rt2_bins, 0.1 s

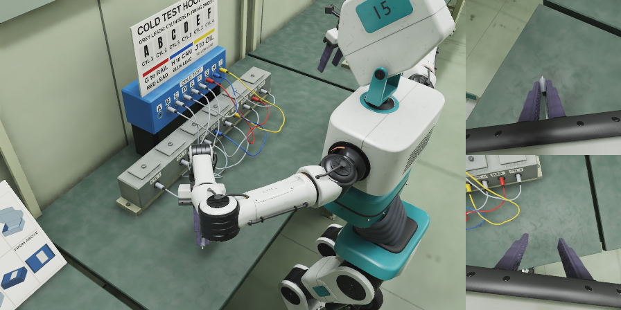R 401 -348 261, 25 -6 -97, -23 -97 0, 64. L 316 435 63, -30 33 -90, 74 68 0, 13. Base. Camera -230 967 1103, 47 -57 -68, -76 -65 1

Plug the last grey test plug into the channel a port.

0 128 128 128 128 128 128 126 133 123 138 128 128 115 254 128 128 128
